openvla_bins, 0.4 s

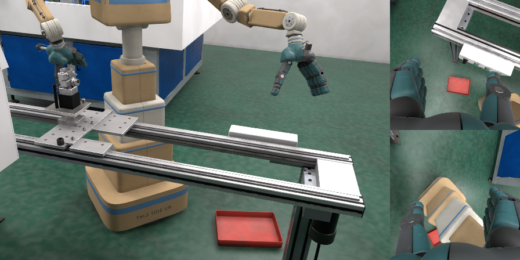R -617 -271 1751, -2 61 79, 22 -77 60, 156, tips 0 -96 181, 43 93 184, 14 93 184, -14 93 184, -43 93 184. L 406 -160 1419, 4 100 -2, -98 4 -17, 156, tips 0 97 180, 43 -93 183, 14 -93 183, -14 -93 183, -43 -93 183. Camera 1367, 5 -89 -44

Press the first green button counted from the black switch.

126 153 141 128 128 128 255 128 128 128 128 128 128 128 128 128 128 128 128 128 128 128 126 155 141 128 128 128 255 128 128 128 128 128 128 128 128 128 128 128 128 128 128 128
